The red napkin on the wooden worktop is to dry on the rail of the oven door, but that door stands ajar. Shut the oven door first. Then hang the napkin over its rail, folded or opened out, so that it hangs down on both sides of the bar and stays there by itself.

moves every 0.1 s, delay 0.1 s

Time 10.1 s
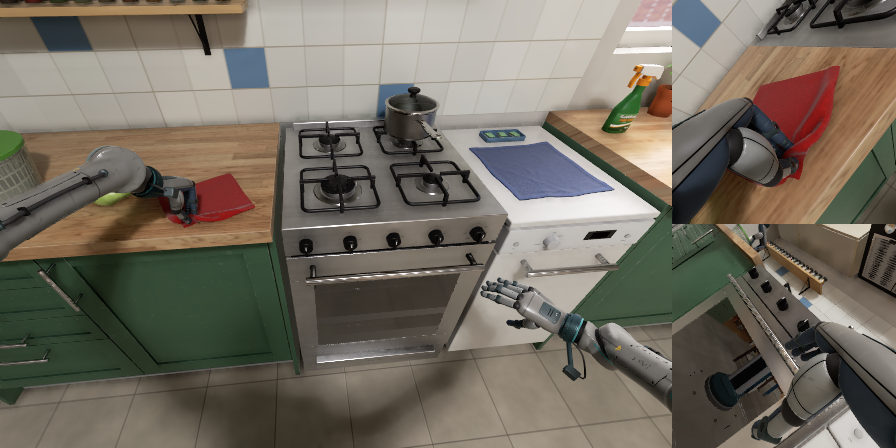C541 R603667367464572559433436538093t515490622i521603619m504605623r488605619l472602598e607598272 L411618400500600502478502402001t515464624i521446621m504450624r488452620l472439608e391561291

Li500505498m500503499l500504500
Ll500505499
L500500500t502481493i499506498m500505497l500509498
L500497500t504467484i498513495m501509495
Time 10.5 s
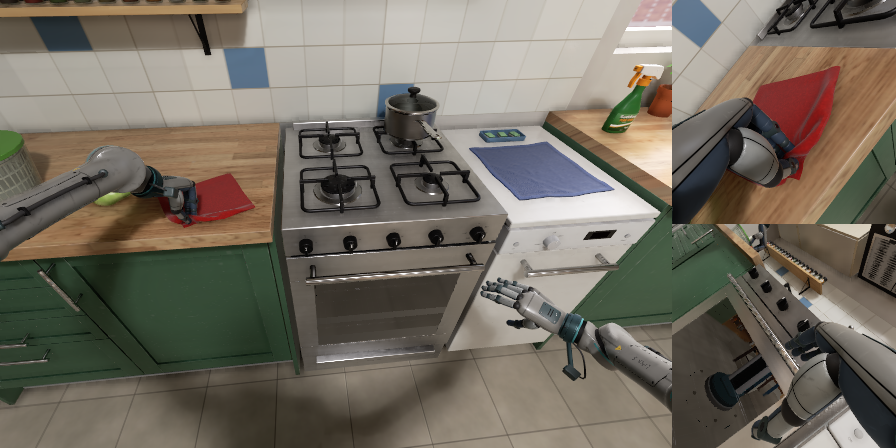C541 R603667367464572559433436538093t515490622i521603619m504605623r488605619l472602598e607598272 L411617400500600502478502402001t515465623i522449620m504450624r488452620l472444607e391561291

L500490501t507457474i498519491m502513493
L500481502i499520490
L501474504
L501471506i499521490
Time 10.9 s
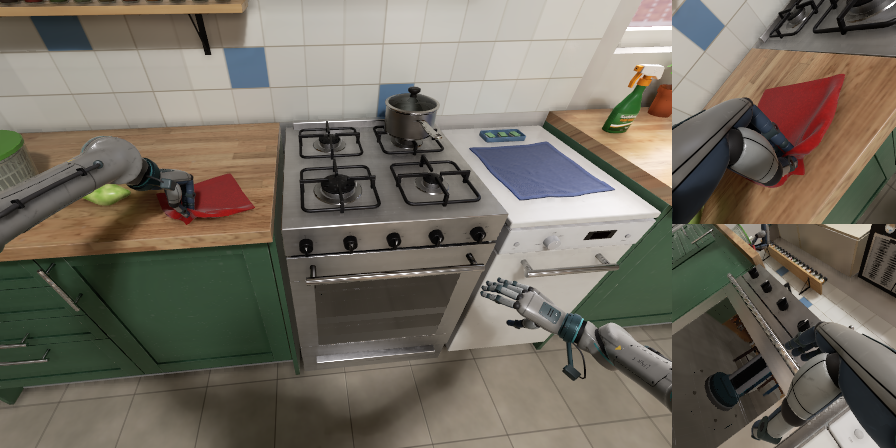C541 R603667367464572559433436538093t515490622i521603619m504605623r488605619l472602598e607598272 L411612400500600502478502402000t514462623i520448620m502450624r488452620l472450606e392560291

L501477505t507459474
L501485503m503514492
L500494501t507458474
L500498501
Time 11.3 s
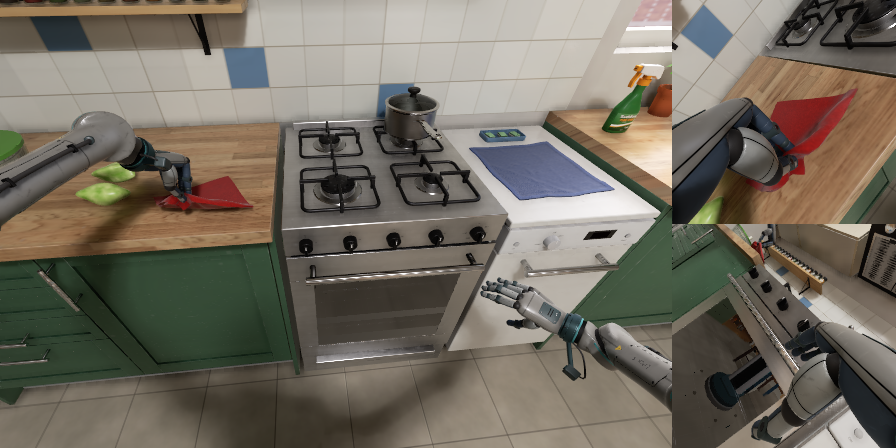C541 R603667367464572559433436538093t515490622i521603619m504605623r488605619l472602598e607598272 L412603402500600502478502402000t515462623i521448620m503450624r488452620l472450606e394557292

hold
Lm501515492
hold
L502497500
L506493501499501500500
L513486502498504500500
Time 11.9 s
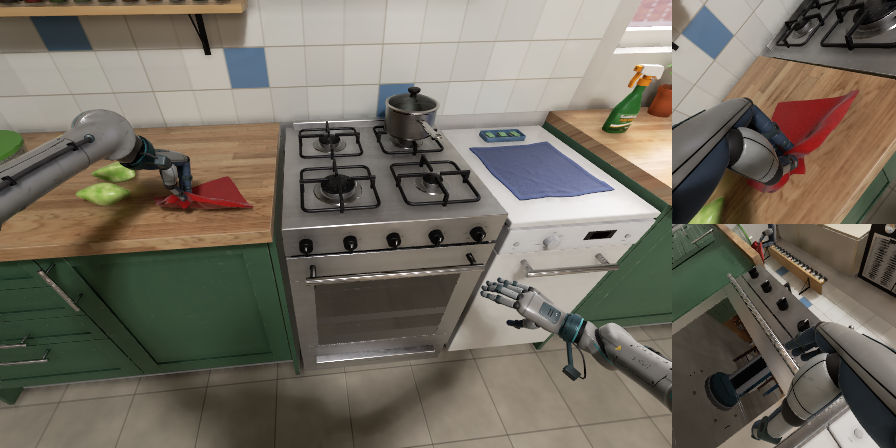C541 R603667367464572559433436538093t515490622i521603619m504605623r488605619l472602598e607598272 L412602402500600502478502402000t515462623i522448620m504450624r488452620l472450606e394556292

R500501500 L519479502498506501500
L527471503498508501500e514491511
L533465503497509502500e520489514
L537465501497512502500
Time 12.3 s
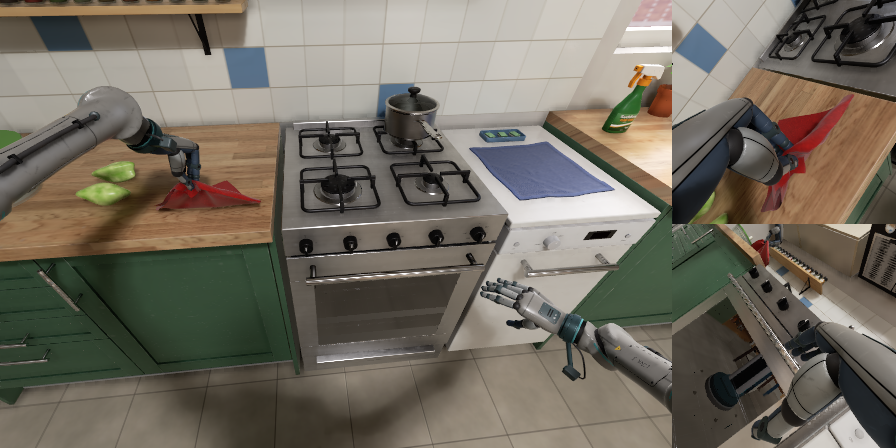C541 R603667367464572559433436538093t515490622i521603619m504605623r488605619l472602598e607598272 L420594403499600499470499405000t515462623i522448620m504450624r488452620l472450606e399553296

L539468497497515503500
L539475490497519504500
L540483483496522505500
L542490477496525506500
